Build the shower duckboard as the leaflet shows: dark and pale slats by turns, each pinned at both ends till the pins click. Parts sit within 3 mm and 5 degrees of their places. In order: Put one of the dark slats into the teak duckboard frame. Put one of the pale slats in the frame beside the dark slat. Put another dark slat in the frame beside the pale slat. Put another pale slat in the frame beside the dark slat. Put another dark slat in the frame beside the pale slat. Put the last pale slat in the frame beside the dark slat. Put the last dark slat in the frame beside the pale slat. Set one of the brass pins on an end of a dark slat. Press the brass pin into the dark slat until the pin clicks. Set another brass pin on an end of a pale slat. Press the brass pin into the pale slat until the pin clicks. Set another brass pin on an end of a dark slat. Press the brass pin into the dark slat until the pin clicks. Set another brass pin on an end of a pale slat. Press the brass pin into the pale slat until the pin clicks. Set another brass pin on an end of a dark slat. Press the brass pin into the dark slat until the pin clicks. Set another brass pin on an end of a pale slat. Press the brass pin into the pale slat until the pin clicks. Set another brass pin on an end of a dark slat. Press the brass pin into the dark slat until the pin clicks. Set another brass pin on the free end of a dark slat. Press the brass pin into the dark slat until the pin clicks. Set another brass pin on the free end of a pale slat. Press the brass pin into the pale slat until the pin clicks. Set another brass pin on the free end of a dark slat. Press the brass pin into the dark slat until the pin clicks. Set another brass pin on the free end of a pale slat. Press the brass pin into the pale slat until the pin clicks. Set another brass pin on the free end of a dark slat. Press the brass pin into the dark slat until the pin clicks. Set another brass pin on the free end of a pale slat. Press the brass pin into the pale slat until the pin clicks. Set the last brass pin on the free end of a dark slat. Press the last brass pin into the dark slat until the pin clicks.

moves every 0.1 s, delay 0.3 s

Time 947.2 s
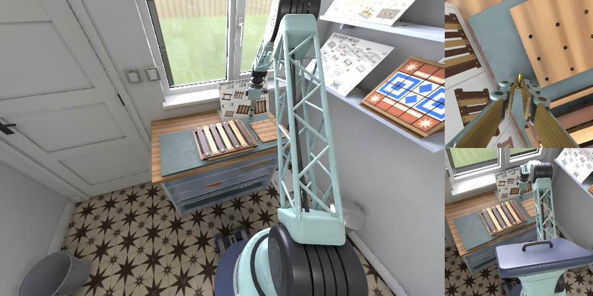C548 R558672487500600501484501401014e553517393

R505505480498483500500
R503507489498491499500
R501507496499496499510
hold
hold
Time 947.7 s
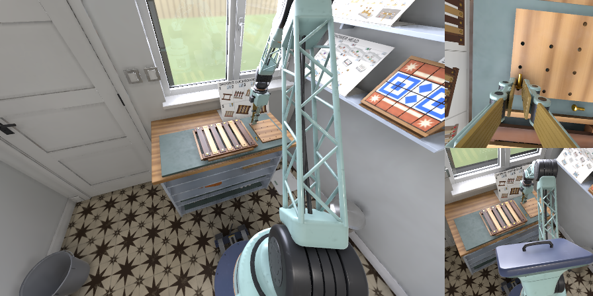C548 R562673473500600501529501404014e556507387

hold
hold
hold
R499489500500500499500
R499479500501500497500
R498481499503500492500
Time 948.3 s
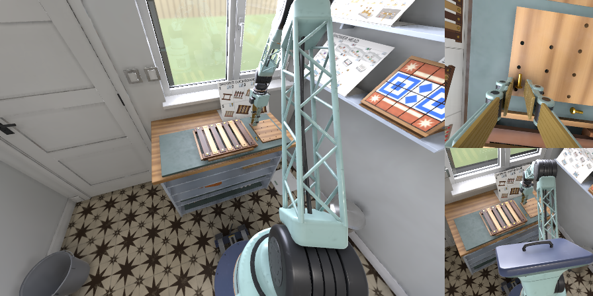C548 R562674472500600500531500405024e556508387

R498491499504500487500
R497496500503500487500
R497495500503500490500
R499497501502500494500
hold
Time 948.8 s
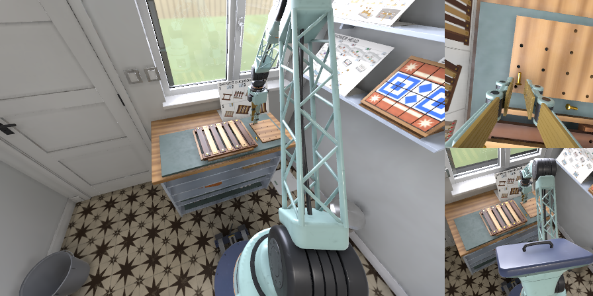C548 R561668472510599504531501405024e550502383

hold
hold
R500507499
R500514499500501500500
R500516499
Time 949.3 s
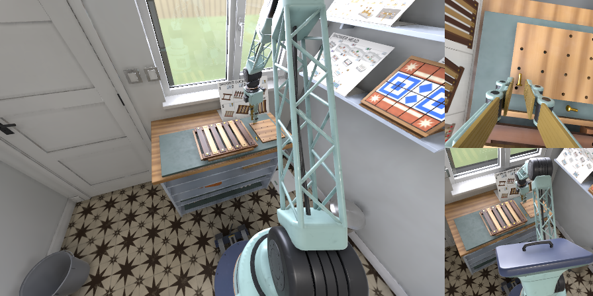C548 R560666472520598507531500405024e545501382

R500512500
R500509500
R500507500
hold
hold
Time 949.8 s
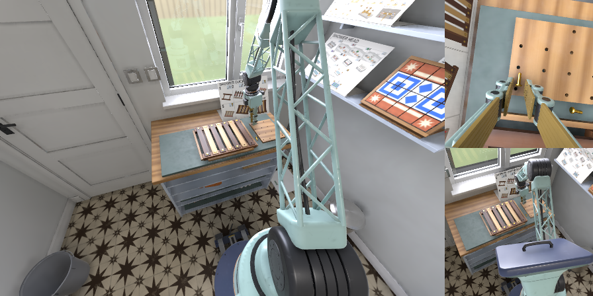C548 R560672472520598506530500405024e545504385

hold
R500500500500500500475
hold
hold
hold
hold
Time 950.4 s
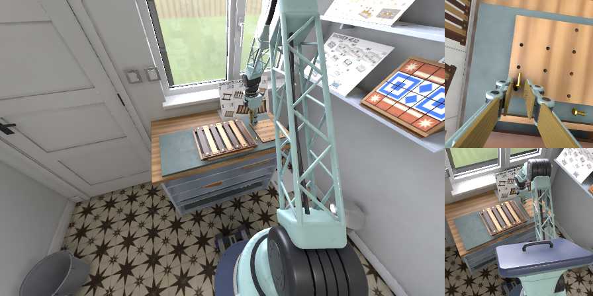C548 R560674472520598507531500405024e545505385

hold
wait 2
R500493500
R500484499499500501500
R500472496496499505500
R499467492493497510500
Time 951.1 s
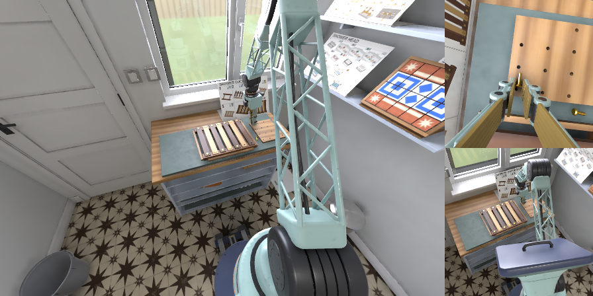C548 R560674472520598506531500405014e545505385

R495473481489494516500
R490484470487493521500
R488493463484492526500
R486498459480490530500
R485503459478489534500
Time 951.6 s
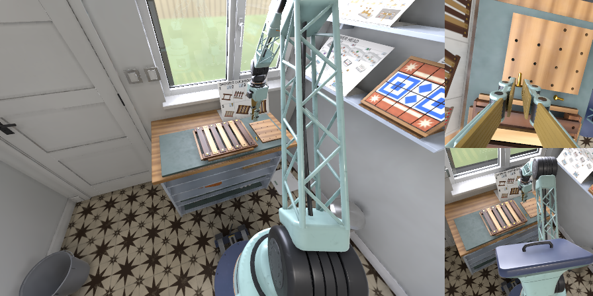C548 R559660466504600497537495407014e550498380

R485505458477489535500
R484504457477489536500
R483505455477490535500
R483506455479491532500
R482506456481491528500
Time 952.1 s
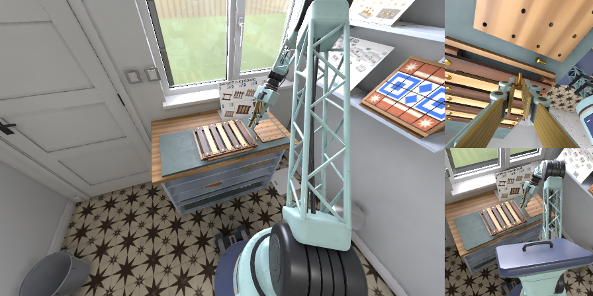C548 R551660443459582461559492419014e568509387

R484506462485493521500
R488506470490495513500
R493505480494497507500
R496502492
R499501499
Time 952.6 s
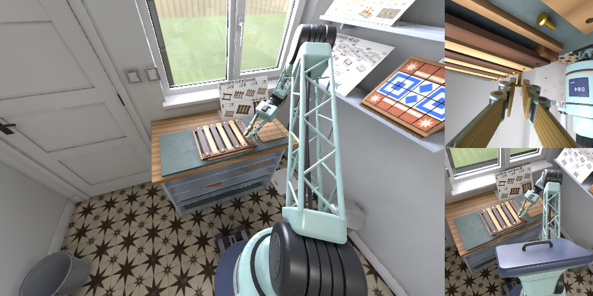C548 R542662420437541434572500431014e579537400

hold
hold
R500502500
R500505500499500499500
R500507500
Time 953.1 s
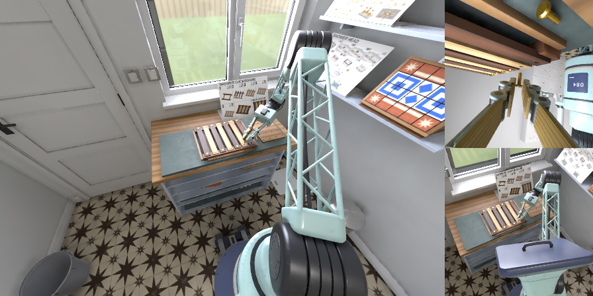C548 R540663417437536432574501432014e578541402

R500507500
R500506500
R500507500
R500507500
R500507500
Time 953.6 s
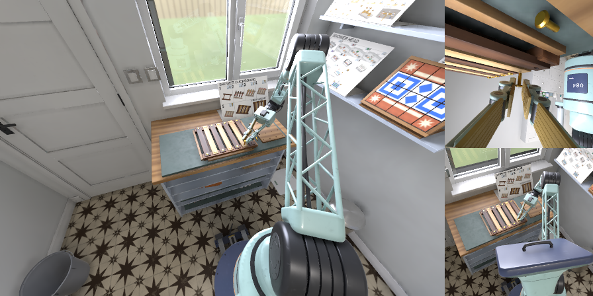C548 R540666417437536431574499432014e578543403

R500505500
hold
hold
R500501500501500499510
R500501500500500499509
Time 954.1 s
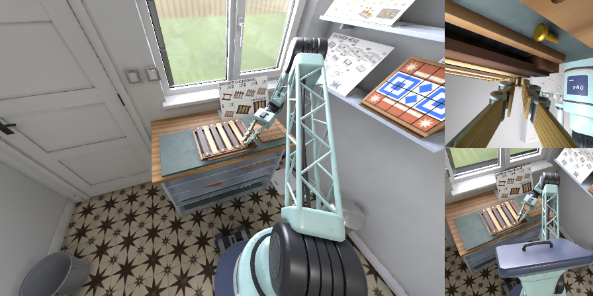C548 R540669417437536431574499432014e579546404

R500500500500500500500
hold
hold
R500496500
R501490499
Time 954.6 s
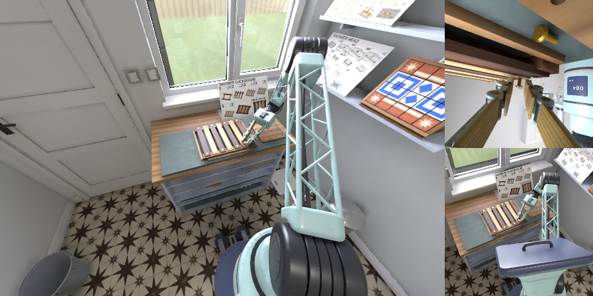C548 R540669417437536431574499432024e578546404

R502487498
R503487496
R505491494
R508496492
R506502494
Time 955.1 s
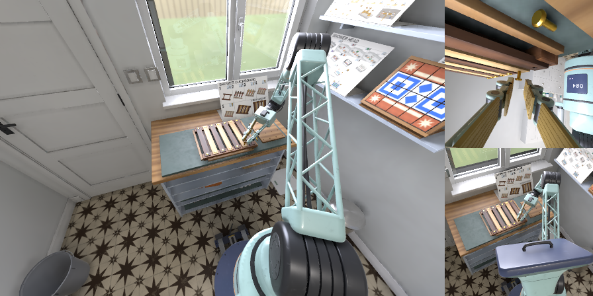C548 R541665416437537432573499432024e579543403

R503506497
R500508500
R500509500
R500510500
R500510500
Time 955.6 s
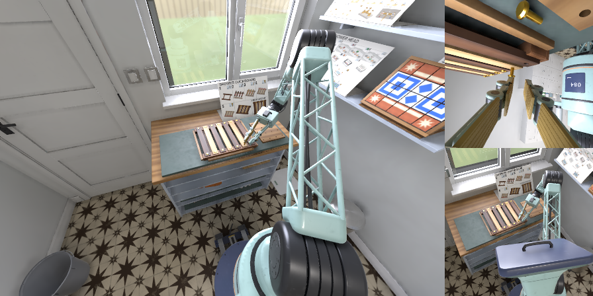C548 R544665414437536432573499432024e581540401

R500511500
R500512500
R500510500
R500508500
hold
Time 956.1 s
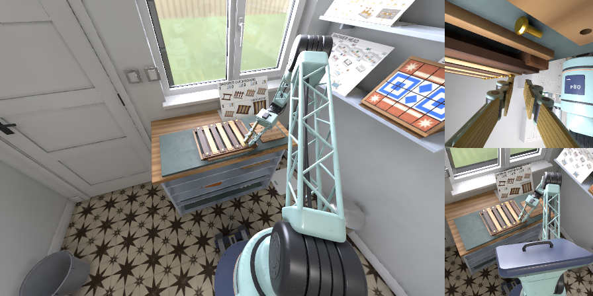C548 R544669414437535431574500432024e581544403

hold
R504497505501501496500
R509487510503502493500
R515484516508506486500
R518487519512510479516
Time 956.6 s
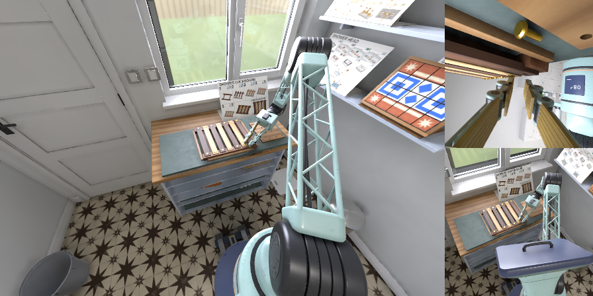C548 R544669414436535431574500432024e582546403

R519491519515512475500
R517494518516512474500
R514495515516511474500
R513496516516511473500
R513497515517512472500
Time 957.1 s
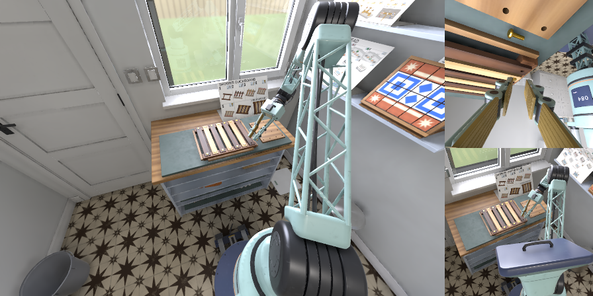C548 R552663423443564450560492421033e582523392

R513499515517512472500
R512504514516511473500
R509511513514510475500
R505516508512508479500
R500516504509505484500
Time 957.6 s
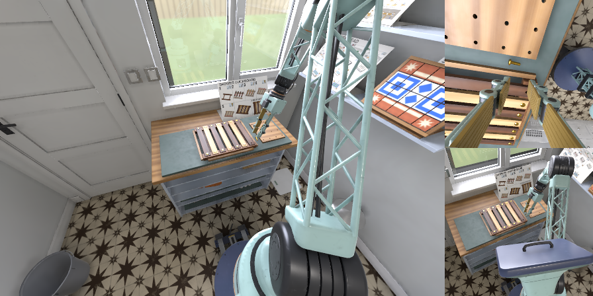C548 R560663431473595482535493407040e571494374

R498512501506503489500
R498506500
R499502499
hold
hold
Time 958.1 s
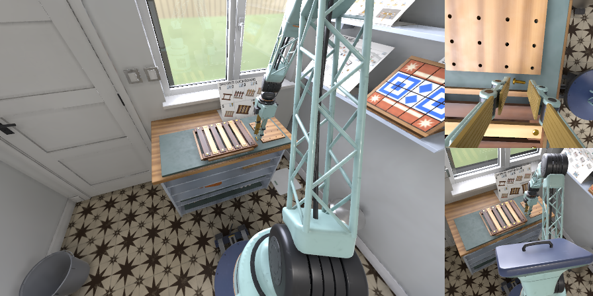C548 R562670434499600500523500403040e558487369

R500507500
R500514500
R500516500
R500513499
R500509500
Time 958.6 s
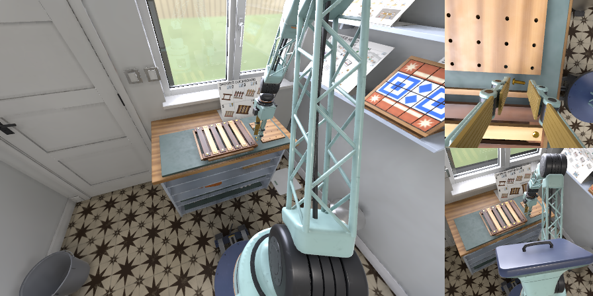C548 R562671434500600500523500403040e556487370

R500506500
hold
R500501500
hold
R500500500500500500460
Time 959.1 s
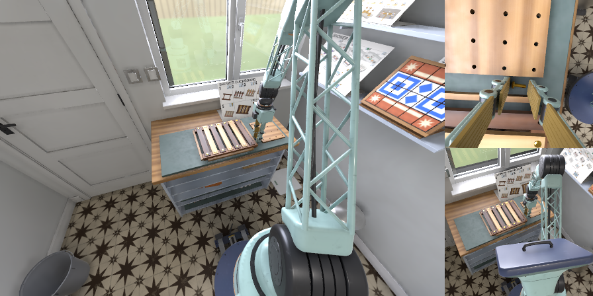C548 R562677434500600500523500403040e557491374

hold
hold
hold
hold
hold
hold
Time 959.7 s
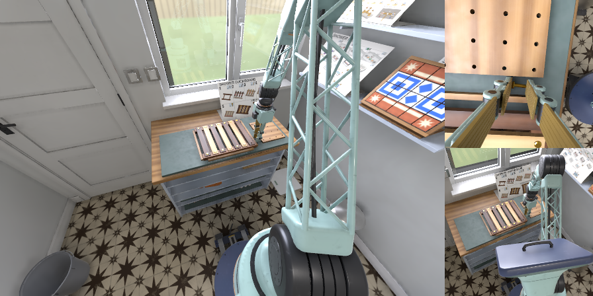C548 R562677434500600500523500403031e557491374

hold
R500496500
R501491501500499500500
R505486503500493500500
R509485505500485500500
R514490508500475500500
R517498510500467500500
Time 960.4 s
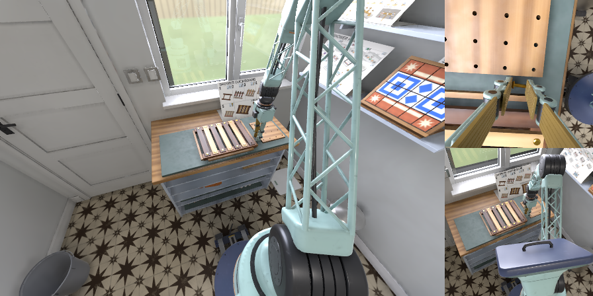C548 R562675434500600500525500403030e557490373

R518504511500467500500
R516505510500472500500
R510506506500483499500
R504507502501493499510
R500505499501498499508
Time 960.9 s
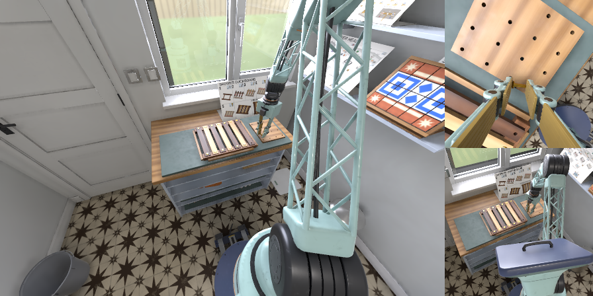C548 R570672439499600499571500429030e562490372

hold
hold
hold
hold
R500489501500501500500
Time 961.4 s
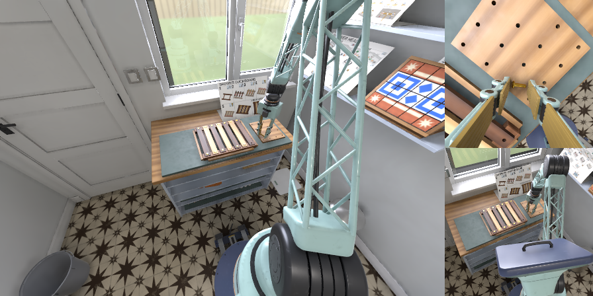C548 R572674440500600500578500438038e563492374

R499480501500505499500
R499482501500515498500
R498493501500524496485
R498499501500529495500
R498498501500530495500
R499498501500530495500
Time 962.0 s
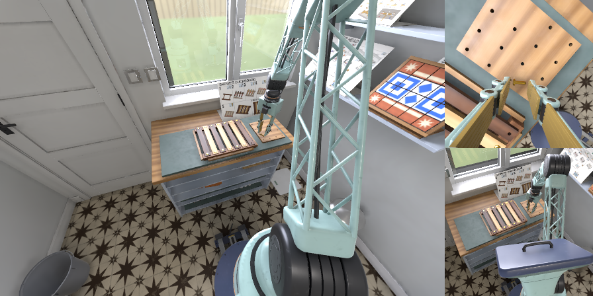C548 R572668441501600500571499429038e562489371

R499499501500531495500
R498498502500532495500
R498498503501533495500
R498499502501533495500
R498499502500534495500
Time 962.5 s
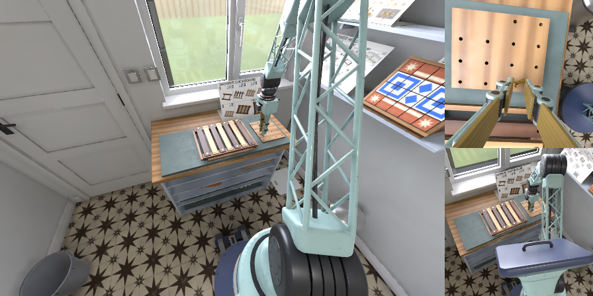C548 R571667441509600497520495402023e557489372

R498499503500533495500
R497500503500529495500
R498501503500524496500
R499501502500518497500
R499500501500510498500
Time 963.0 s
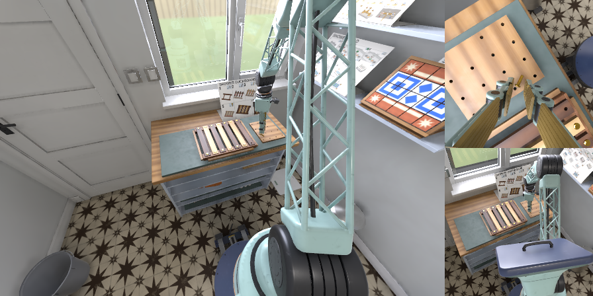C548 R570666442514599491462497407023e554492375

hold
hold
R501500500
hold
hold
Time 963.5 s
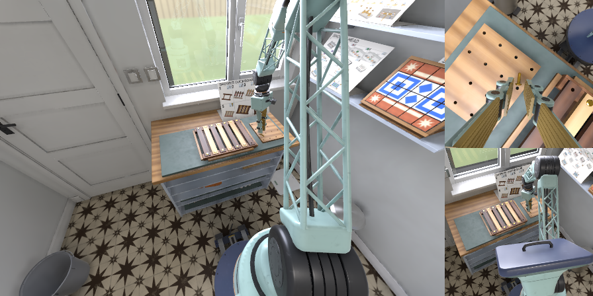C548 R569666443516598486433500426023e552495377

R500507500500498500500
R500514499500497500500
R500516499
R500512499
R500508500
R500506500
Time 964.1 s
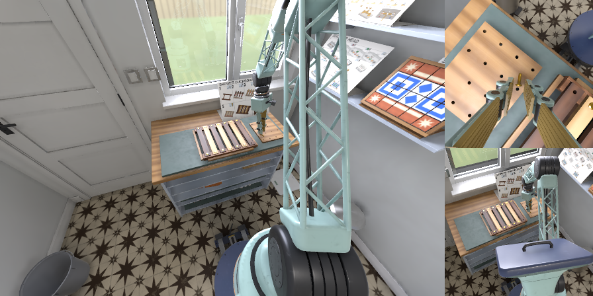C548 R569669443516598486435500424023e552497379

hold
hold
hold
R500500501500500500476
hold
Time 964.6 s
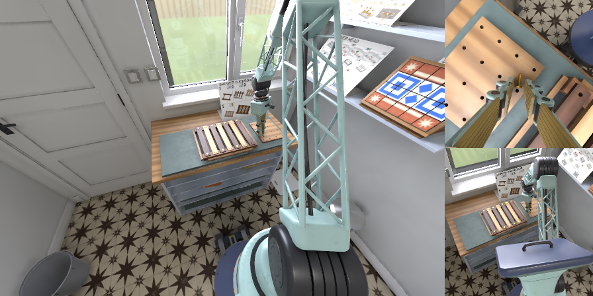C548 R569674443516598486435500424023e552499381

hold
hold
hold
hold
hold
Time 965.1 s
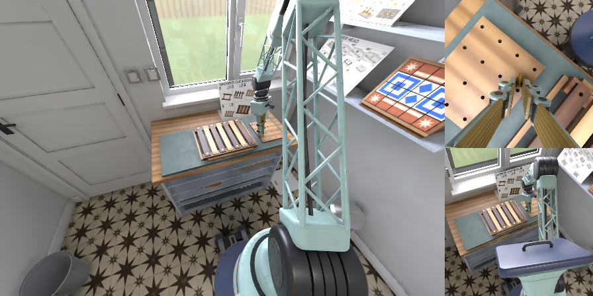C548 R569674443516598486435500424014e552499381

hold
R500493500
R500486499501499502500
R500477498502496507500
R501474497502492513500
R499477494502490519500
R498483492502489521500
R496488491503489521500
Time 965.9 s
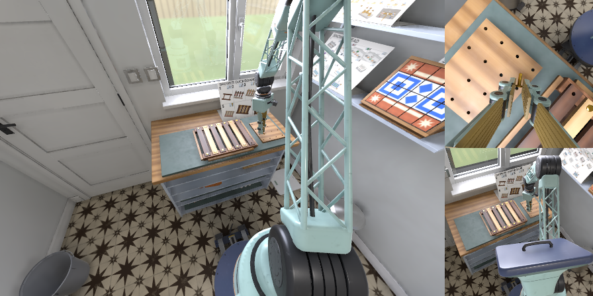C548 R569667443511599489439498421014e554494377

R495492490503489522500
R494496489503489522500
R494499488503488523500
R493501487503487525500
R493502487504486528500
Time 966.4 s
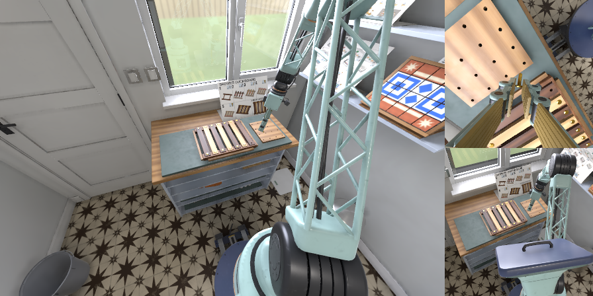C548 R567659438478597494461485409014e568487368

R492503487505484530500
R490504485505483532500
R488505484505482534500
R486505482504482534500
R485505482504483532500
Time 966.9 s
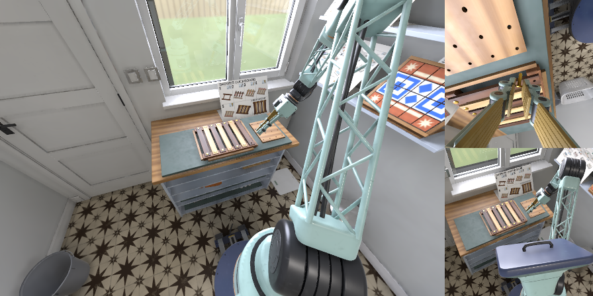C548 R563660430440579489496483402014e587496372

R485507482503487526500
R486508484502491519500
R491505490501495511500
hold
hold
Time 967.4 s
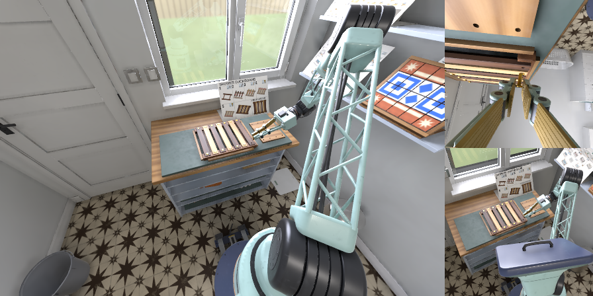C548 R556662421415545473529497404014e603524386

hold
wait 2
R500503500501500500500
R500506500
R500507500501500500500
R500507500
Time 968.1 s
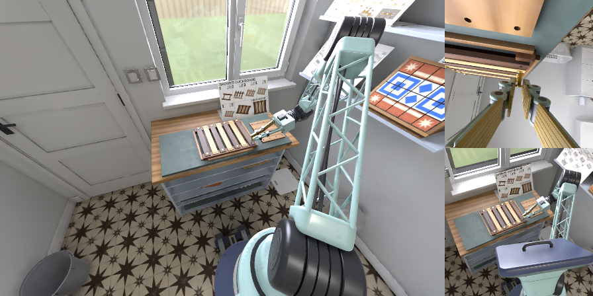C548 R554663419412537470533501406014e604531389

R500507500
R500507500
R500506500
R500506500
R500504500
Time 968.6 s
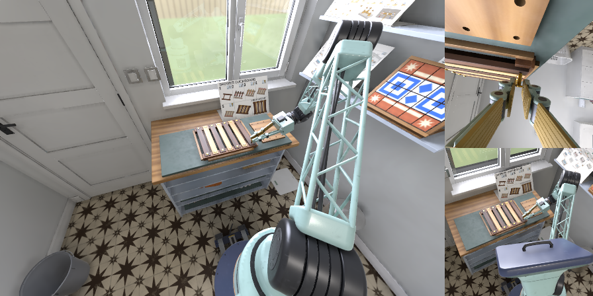C548 R554667419412537470533502406014e605533390

hold
hold
R500501500500500500510
R500501500500500500509
hold
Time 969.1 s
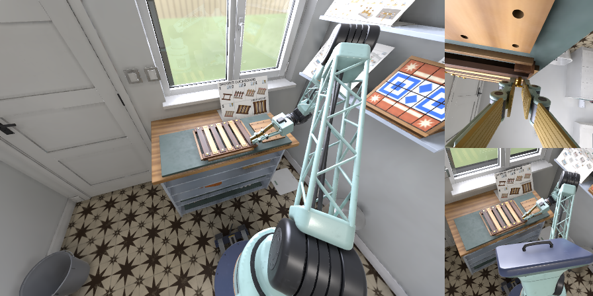C548 R554669419412537470533502406014e605535391

hold
hold
hold
R500496500
R500490501
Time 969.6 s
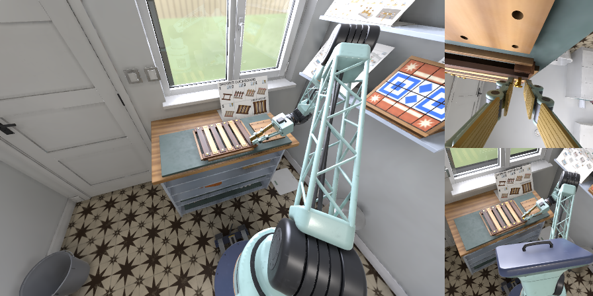C548 R554669419412537470533502406024e605535391

R499487502
R498487504
R497490507
R495495510
R495501509
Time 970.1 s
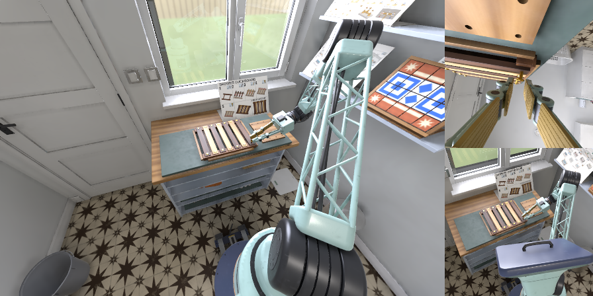C548 R554666420412537470533502406024e604532390

R498506504
R500508501
R500509500
R500510500
R500510500
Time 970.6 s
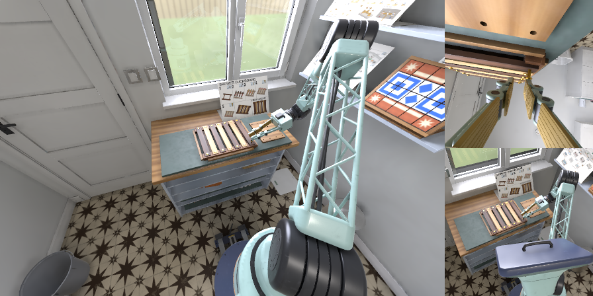C548 R552665423412537470534502406024e602533391

R500511500
R500513500
R500511500
hold
hold
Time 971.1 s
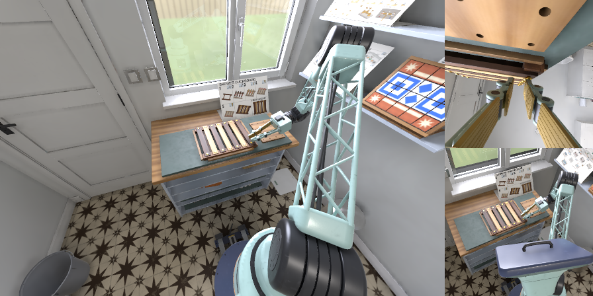C548 R552669423412536470533502406024e603537392

R500493500503499498500
R500479501505496497500
R500466502513487493500
R499465505520478489540
R499468506523473487540
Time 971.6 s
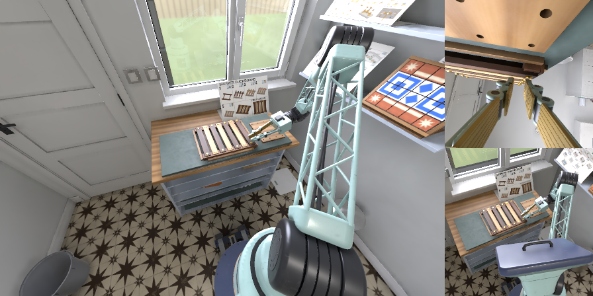C548 R552667423412536469534503406024e603537392

R500472506524472486540
R501475505524472487540
R501476505524471487540
R502478506523472486540
R502477506524472486540
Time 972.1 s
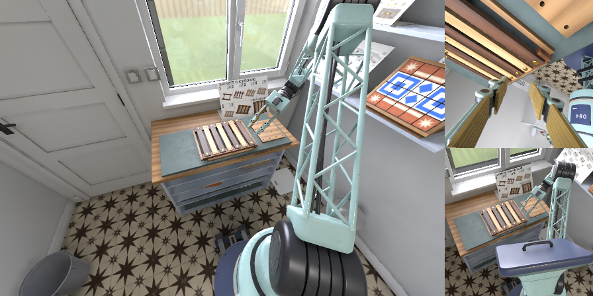C548 R552651426435563458567523430050e585511384

R504478506524472486540
R505478507524473486540
R506479508523474486540
R507479507521476487540
R507481508518481490500
